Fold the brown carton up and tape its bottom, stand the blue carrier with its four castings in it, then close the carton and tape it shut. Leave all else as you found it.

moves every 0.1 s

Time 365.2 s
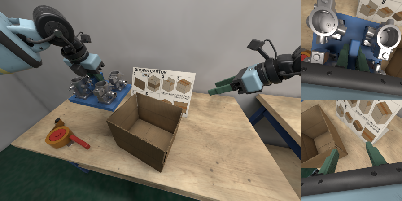C542 R564555333450570550571500571064e638551255 L445558346509594533596500474016e384524279 E500541

hold
hold
hold
hold
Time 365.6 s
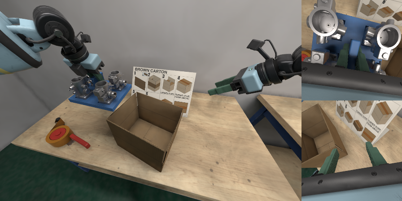C542 R564555333450571550571500571064e639551254 L445559346509594533596500474016e385524278 E500541

hold
hold
hold
L503497498
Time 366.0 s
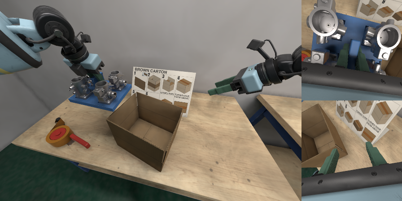C542 R564555333450571550571500571064e639551255 L445559346509594533596500474016e385524278 E500541

L521496491500503500500
L541495484501506500500
L550495481501506500500
L550496481500506500500
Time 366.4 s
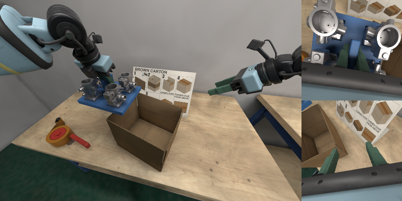C542 R564555333450571550571500571064e639551255 L460558341511594533595500468016e391523282 E500541

L549496481500507500500e526491514
L548496481500507499500e528489513
L548495480500506500500e530491513
L549495480500506500500e533492513
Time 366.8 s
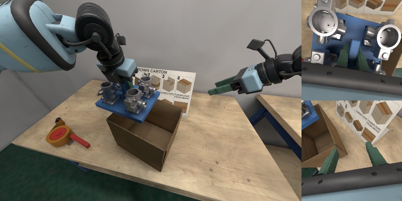C542 R564555333450570550571500571064e639551255 L481558333514594532591500459016e403519289 E500541

L549497480500507500500e536492512
L545495482500506500500e532492509
L527496489499504500500e520495505
L508497496e507497501
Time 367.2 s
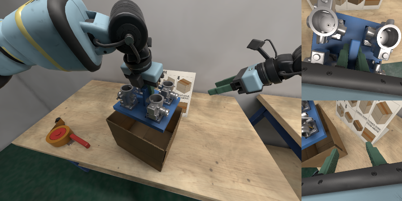C542 R564555333450570550571500571064e638551255 L499558326516594530587500451016e416517293 E500541

L498498500
hold
hold
hold
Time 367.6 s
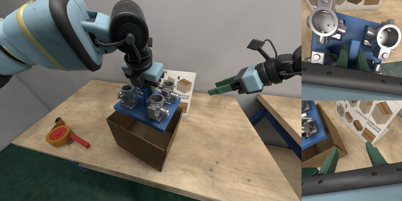C542 R564555333450571550571500571064e639551255 L499558326517594529587500451016e417517293 E500541

Le499493497
Le500481492
Le500473488
Le501471486
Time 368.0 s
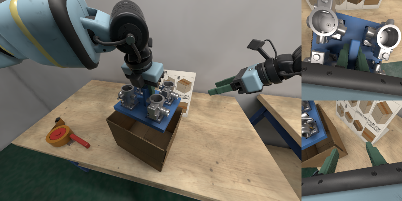C542 R564555333450571550571500571064e639551255 L499558326517594529587500451016e417510290 E500541

Le504470485
Le506472485
Le507473484
Le509474484
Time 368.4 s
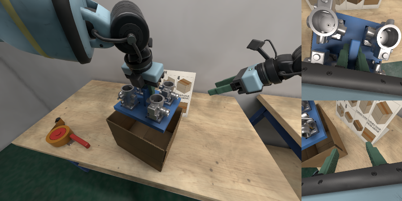C542 R564555333450571550571500571064e639551255 L499558326517594529587499451016e419499284 E500541

hold
hold
hold
L499497500501500500500
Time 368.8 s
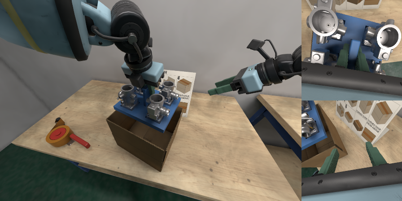C542 R564555333450571550571500571064e639551255 L499558326517594529587500451016e420495282 E500541

hold
L499498499
L498509497e497508505
L497522497e495514509
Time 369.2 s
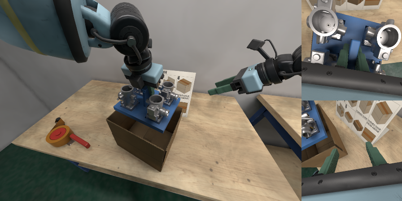C542 R564555333450570550571500571064e639551255 L499560326517594530587500452016e419496283 E500541

L497531498
L499534499
L500538498
L500540498
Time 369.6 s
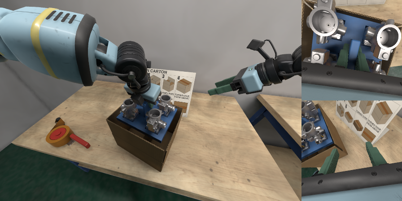C542 R564555333450571550571500571064e639551255 L498576326517594530588500452016e419503287 E500541

L500543498
L499546499e509517511
L499546499e510519511
L500544498e511523512
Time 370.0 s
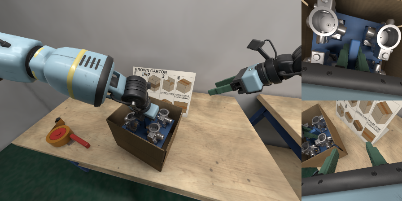C542 R564555333450571550571500571064e639551255 L498597326517594531588500452016e423512292 E500541

L500540498e509521510
L499535499e510521509
L499528498e506519507
L500520499e506514505
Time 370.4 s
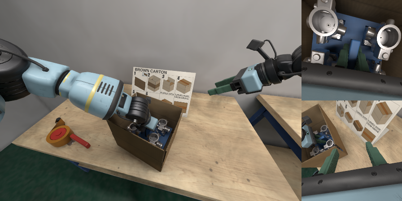C542 R564555333450570550571500571064e639551255 L498615326516594531588500452016e426522297 E500541

L499517498e505511504
L500509500e504505502
L499508499e503506501
L500505499e501504501
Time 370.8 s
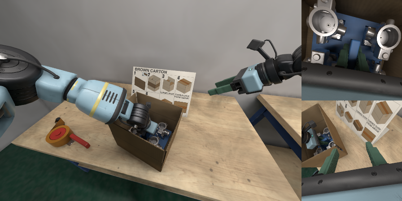C542 R564555333450571550571500571064e639551255 L498621326516594530588501452016e428526298 E500541

L500501499e501501501
hold
hold
hold
